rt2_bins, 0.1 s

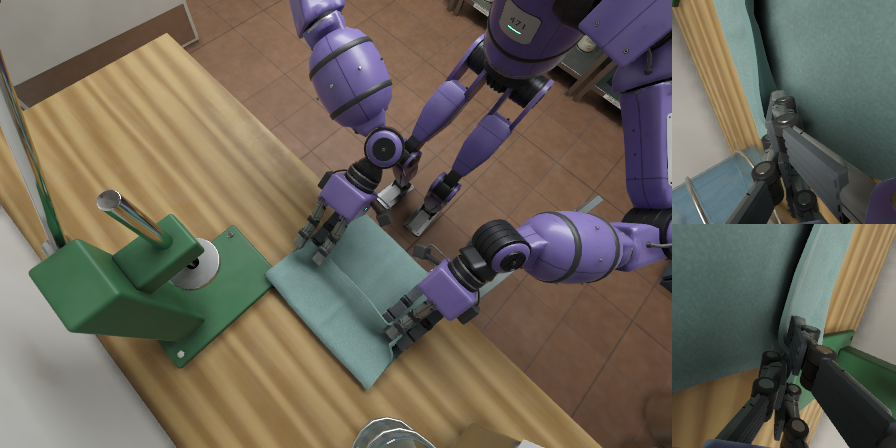R 717 31 937, 77 5 -64, 64 4 77, 0. L 716 260 938, 77 -6 -64, -64 4 -77, 0. Camera 855 180 1605, -29 -21 -93, -71 70 7

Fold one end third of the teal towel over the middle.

0 128 128 130 128 128 128 180 128 128 130 128 128 128 175
